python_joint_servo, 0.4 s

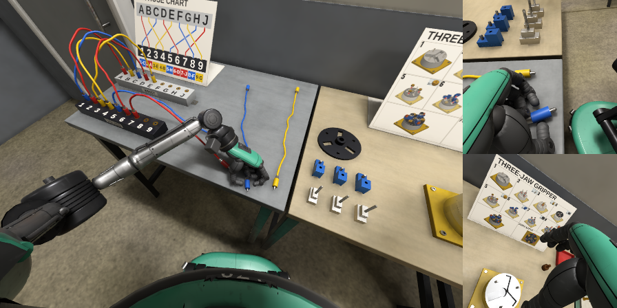R joints 70 124 -26 114 -78 88 -148, 296 -500 422, 1 0 -100, 86 -51 1, 96, tips 15 -12 123, 21 106 124, 4 106 125, -13 107 122, -28 104 102. L joints 44 27 -55 96 86 -79 -28, 348 -19 -3, -46 -3 -89, -6 100 0, 14, tips 17 -27 106, 17 -67 108, 6 -43 74, -10 -41 66, -22 -39 59. Torso joints 251. Base. Head 5 48. Camera 127 6 473, 57 6 -82, 8 -100 -1
right.servo_j([1.227, 2.166, -0.454, 1.984, -1.355, 1.538, -2.579])
right.gripper.move(0.096)
right.move_thumb(0.015, -0.012, 0.123)
right.move_index(0.021, 0.106, 0.124)
right.move_middle(0.004, 0.106, 0.125)
right.move_ring(-0.013, 0.107, 0.122)
right.move_little(-0.028, 0.104, 0.102)
left.servo_j([0.769, 0.475, -0.961, 1.672, 1.508, -1.381, -0.483])
left.gripper.move(0.014)
left.move_thumb(0.017, -0.027, 0.106)
left.move_index(0.017, -0.067, 0.108)
left.move_middle(0.006, -0.043, 0.074)
left.move_ring(-0.010, -0.041, 0.066)
left.move_little(-0.022, -0.039, 0.059)
torso.move(0.251)
base.move(0.000, 0.000, 0.000)
head.move(0.083, 0.842)

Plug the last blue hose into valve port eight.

right.servo_j([1.226, 2.165, -0.453, 1.983, -1.356, 1.539, -2.578])
left.servo_j([0.768, 0.475, -0.961, 1.671, 1.509, -1.381, -0.484])
left.gripper.move(0.005)
left.move_thumb(0.018, -0.032, 0.107)
left.move_index(0.018, -0.059, 0.108)
left.move_middle(0.007, -0.043, 0.075)
left.move_little(-0.021, -0.039, 0.059)
head.move(0.083, 0.840)
